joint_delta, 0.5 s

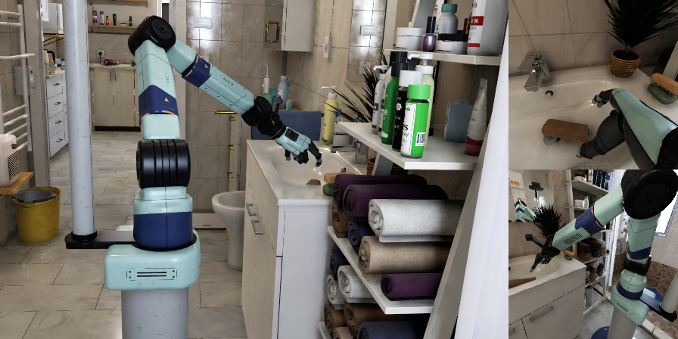R joints -100 42 -62 108 -2 14 103, 450 400 93, 31 49 -82, 85 -53 0, 88, tips 15 -5 124, 24 98 125, 6 99 125, -10 41 66, -21 39 59. Camera 84 -1227 472, 12 96 -25, 99 -12 4

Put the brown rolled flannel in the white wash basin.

R288390305577443576488501t500500500i500500500m500500500r500500500l500500500
